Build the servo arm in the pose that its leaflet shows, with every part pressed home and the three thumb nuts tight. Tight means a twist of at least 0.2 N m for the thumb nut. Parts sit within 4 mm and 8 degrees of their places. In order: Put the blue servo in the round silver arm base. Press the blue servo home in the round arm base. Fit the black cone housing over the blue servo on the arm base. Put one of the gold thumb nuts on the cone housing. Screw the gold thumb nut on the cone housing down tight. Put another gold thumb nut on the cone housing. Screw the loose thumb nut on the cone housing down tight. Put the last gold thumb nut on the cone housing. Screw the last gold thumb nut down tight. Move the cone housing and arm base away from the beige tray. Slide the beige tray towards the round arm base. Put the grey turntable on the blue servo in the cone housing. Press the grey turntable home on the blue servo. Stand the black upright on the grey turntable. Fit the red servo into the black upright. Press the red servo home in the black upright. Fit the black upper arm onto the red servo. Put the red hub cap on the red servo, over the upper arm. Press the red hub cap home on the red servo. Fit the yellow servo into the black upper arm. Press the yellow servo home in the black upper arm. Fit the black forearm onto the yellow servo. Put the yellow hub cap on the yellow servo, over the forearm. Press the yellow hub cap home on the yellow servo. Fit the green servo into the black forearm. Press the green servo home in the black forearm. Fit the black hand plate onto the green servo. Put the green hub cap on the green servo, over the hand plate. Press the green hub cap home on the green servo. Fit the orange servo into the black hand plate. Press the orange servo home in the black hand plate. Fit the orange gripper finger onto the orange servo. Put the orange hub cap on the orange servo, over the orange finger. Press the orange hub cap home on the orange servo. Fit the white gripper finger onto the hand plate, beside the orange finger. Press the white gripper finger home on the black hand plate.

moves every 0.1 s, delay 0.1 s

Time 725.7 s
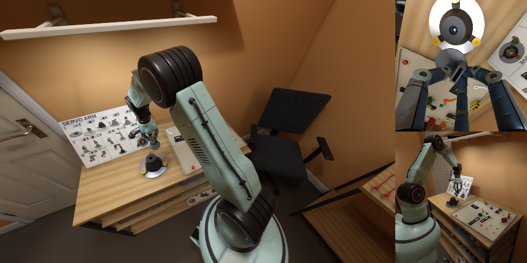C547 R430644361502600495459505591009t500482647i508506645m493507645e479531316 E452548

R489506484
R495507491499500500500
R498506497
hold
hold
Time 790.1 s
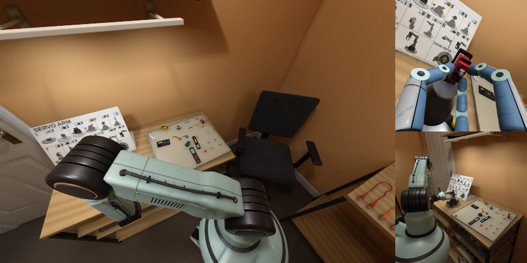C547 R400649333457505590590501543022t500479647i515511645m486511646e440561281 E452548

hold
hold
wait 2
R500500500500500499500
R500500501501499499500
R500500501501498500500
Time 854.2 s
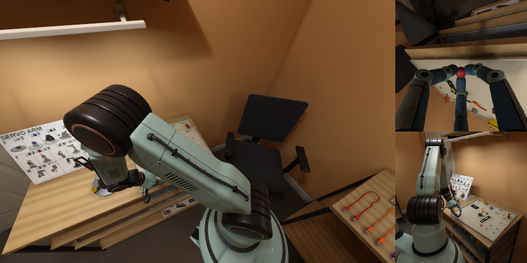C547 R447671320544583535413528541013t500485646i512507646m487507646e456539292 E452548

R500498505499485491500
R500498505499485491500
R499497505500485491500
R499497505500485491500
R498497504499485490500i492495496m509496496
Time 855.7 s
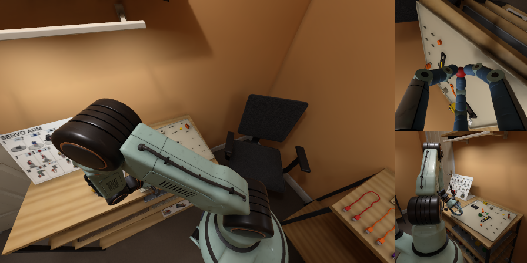C547 R446667326544568559422561487013t500485646i513507646m487507646e451544288 E452548

R495496504500486489500
R494496505501486489500
R493496504501486490500
R493496504501486489500
R493495503501486489500
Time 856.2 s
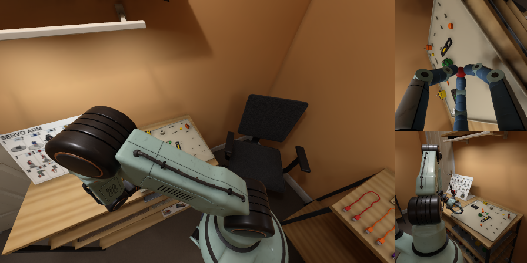C547 R442664329540559570442575469013t500485646i513507646m487507646e449546286 E452548

R492495503501486489500
R491495503501486489500
R491495503502486488500
R490495502502486488500
R490495501502487489500
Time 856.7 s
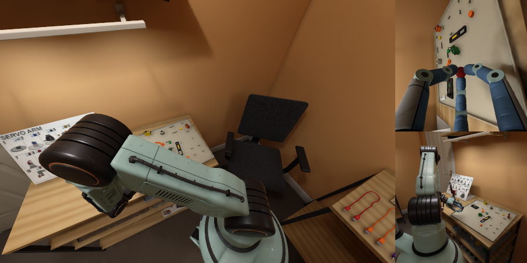C547 R437661331532550581470586459013t500485646i513507646m487507646e447548283 E452548

R489494501503488489500
R489494501503488488500
R488495500503487488500
R488495499503487488500
R488494499504488488500
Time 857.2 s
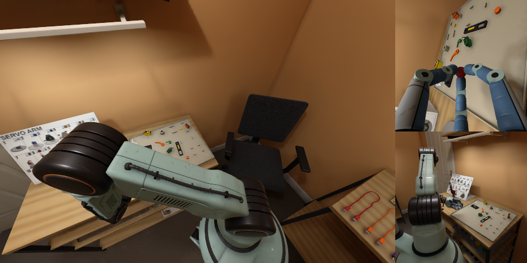C547 R431658332521540589500591459013t500485646i513507646m487507646e446550280 E452548

R487494499504488489500
R486494498504487488500
R486494497504487488500
R486494496505488488500
R485494495506488488500
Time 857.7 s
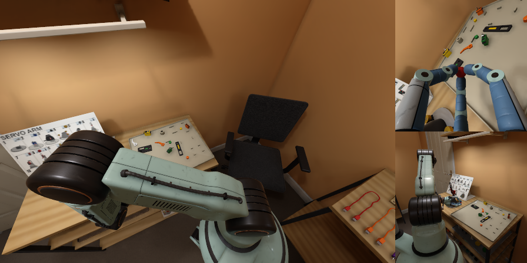C547 R423654331508530595530590469013t500485646i513507646m487507646e444552277 E452548

R484494495506488488500
R484494494506489488500
R485494493507489488500
R485494492507489488500
R484494491507488488500
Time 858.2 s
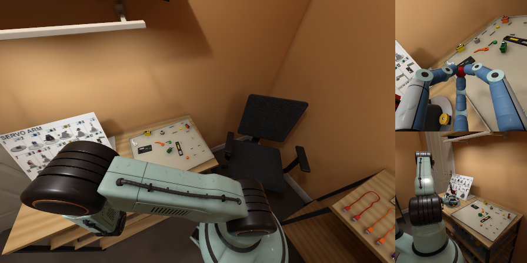C547 R414650328493519598555583488013t500485646i513507646m487507646e442555273 E452548

R484494491508489488500
R484494490508489488500
R483494488508489488500
R484494487509489489500
R484494486510490489500
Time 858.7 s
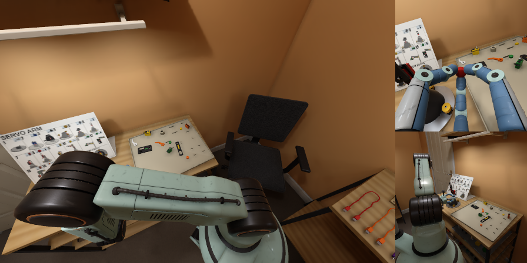C547 R404647322476508597573567512013t500485646i513507646m487507646e441557269 E452548

R482495486509491490500
R479496486508491491500
R472499488506493493500
R465502490504495496500
R459504492502497498500
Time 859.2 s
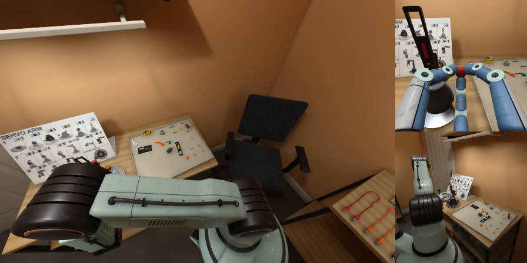C547 R391645315463500593579552532013t500485646i513507646m487507646e439561266 E452548

R457505494
R465504499
R475503504
R486502506500499500500
R494501506
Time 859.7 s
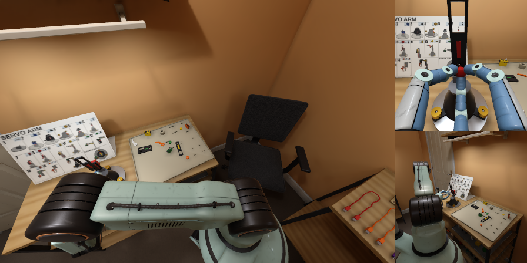C547 R373647314461499592580550534013t500485646i513507646m487507646e436570265 E452548

hold
hold
R500500500
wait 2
R499500502
R498500505500499500500
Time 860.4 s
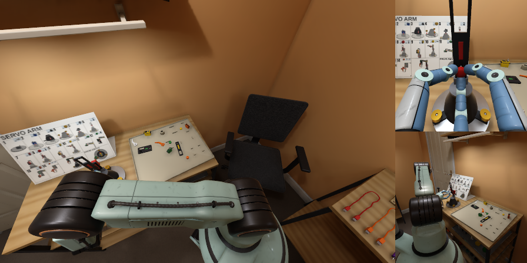C547 R372647315461499592580550534013t500485646i513507646m487507646e436570267 E452548

R498500506
R498500506
hold
hold
hold
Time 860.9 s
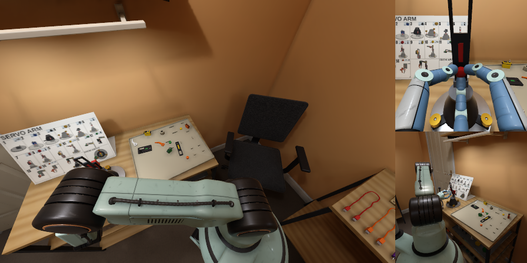C547 R371647318460499592579550535013t500485646i513507646m487507646e436570268 E452548

R500499500
R500499501500499500500
hold
R499500502
hold
R499500502
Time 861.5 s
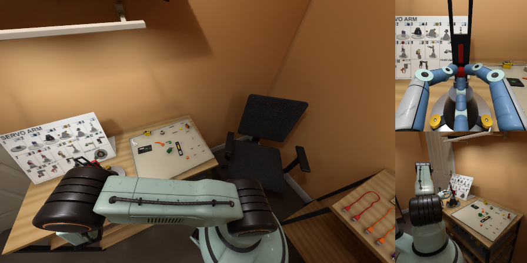C547 R370647318459499591579550536013t500485646i513507646m487507646e436570269 E452548

hold
R499500502
R499500502
R499500502
hold
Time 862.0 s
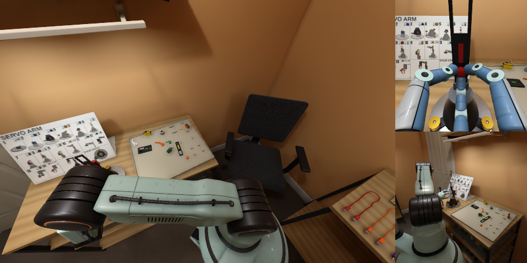C547 R370647319459499591579550536013t500485646i513507646m487507646e436570269 E452548

R499500502
hold
hold
hold
Rt500502499i495498498m504498498
Rt500499500i499500500m501500500
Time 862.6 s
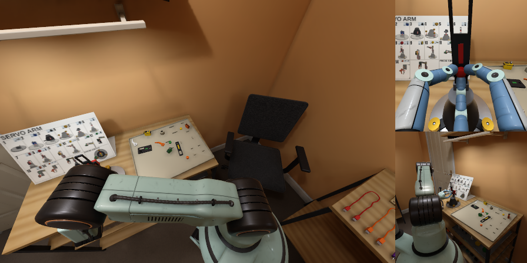C547 R370647320459499591579550536013t500485646i513507647m487507646e436570270 E452548

Rt500498500i502501500m498501500
Rt500496500i504502500m496502500
Rt500495500i505503500m495503500
hold
hold
